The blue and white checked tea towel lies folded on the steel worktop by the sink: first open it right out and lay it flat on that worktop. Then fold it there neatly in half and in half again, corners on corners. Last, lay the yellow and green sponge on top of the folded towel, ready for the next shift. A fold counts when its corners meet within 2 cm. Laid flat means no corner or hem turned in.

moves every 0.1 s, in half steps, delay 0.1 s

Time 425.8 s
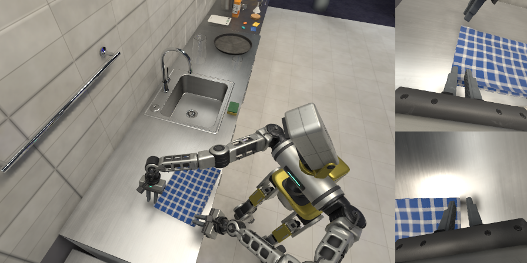C551 R454765352491593463403501526022e530707381 L505762331427559535543500590015e592700266

R500490504
hold
R500500500
hold
R502500504500502500504 L500502500
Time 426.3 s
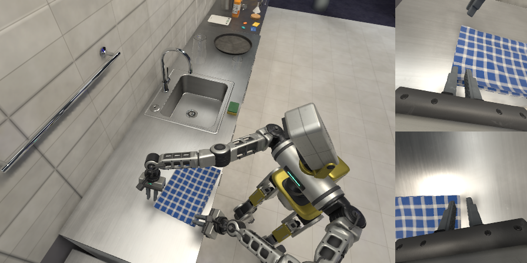C551 R454761354492593464403501526022e531705381 L505762331427559535543500590015e592700266

R515492529500506498500 L498516500
R527482558499514494508 L496528502
R539474577501532486500 L498530502
R548472590502548480506e528450477 L502526500
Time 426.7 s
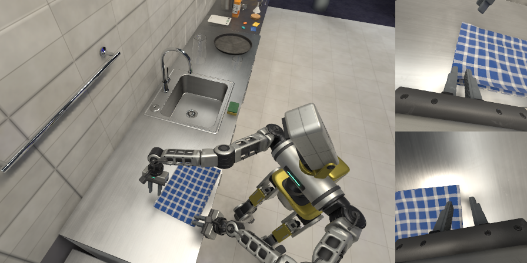C551 R459758362491593464406505534034e534700376 L504766331427559535543500590015e591703267

R555476595504556478500 L504522498
R559482595504558478507 L506516499
R561488593504560478500 L504512500500500500497
R563494593504560478507 L506510499
